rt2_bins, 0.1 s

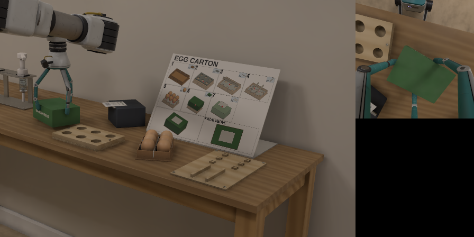R 591 82 65, 0 0 -100, 37 93 0, 118, tips 0 -63 200, 58 33 200, -58 32 200. Base. Camera -795 -1149 553, 85 46 -27, 49 -87 5

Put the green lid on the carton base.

0 128 128 142 128 128 128 105 128 128 128 128 128 128 128 129 127 128 128 128
